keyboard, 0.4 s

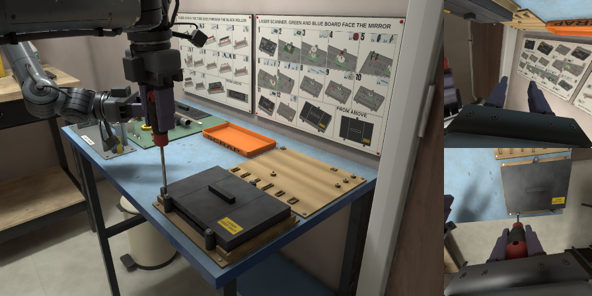R -117 195 553, 0 100 0, 69 0 -72, 31. L -141 223 733, 99 0 -11, 11 0 99, 44. Base. Camera 385, -1 41 91, 100 3 0

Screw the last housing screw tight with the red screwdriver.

R> f6 e1 x31
